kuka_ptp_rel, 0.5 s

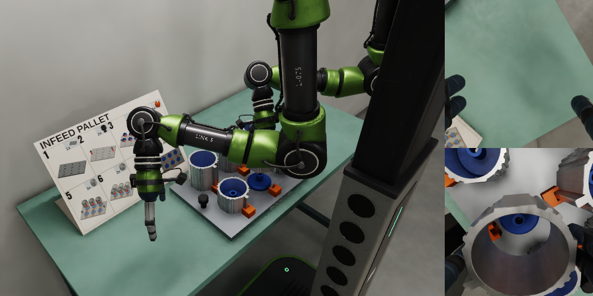R joints -42 -13 109 39 -107 78, 240 12 159, 1 0 -100, 88 -47 0, 88, tips 0 -52 145, 12 53 147, -12 53 147. L joints 31 -17 116 -40 -106 -85, 262 411 182, 0 0 -100, -71 70 0, 106, tips 0 62 145, 12 -61 147, -12 -61 147. Torso joints 838. Base. Camera -265 731 864, 53 -57 -62, -73 -68 0

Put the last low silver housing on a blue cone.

R: PTP_REL {A1 -0.02, A2 0.41, A3 -4.03, A4 -0.72, A5 2.70, A6 -2.68}
R: GRIP(72.8)
L: GRIP(106.1)
